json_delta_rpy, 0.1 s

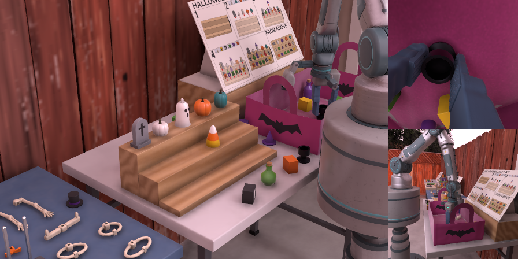R 354 -325 32, 0 0 -100, 77 64 0, 34. Base. Camera -425 1415 861, 54 -72 -43, -80 -60 -1

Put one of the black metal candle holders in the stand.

{"arm": {"position": {"x": 0.1, "y": 0.2, "z": 14.1}, "grip": 0.25}}
